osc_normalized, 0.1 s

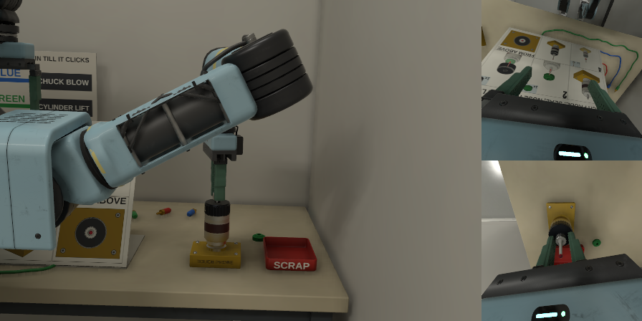R 385 -473 1043, 0 -1 -100, 97 23 0, 26. L 360 -65 1196, 0 0 -100, 0 100 0, 110. Base. Camera -581 -514 1289, 98 0 -18, 0 -100 4

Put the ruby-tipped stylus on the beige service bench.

[0.000, 0.000, 0.000, 0.002, -0.007, -0.324, 0.53, 0.000, 0.000, 0.000, 0.000, 0.000, 0.000, -1.00, 0.000, 0.000, 0.000]
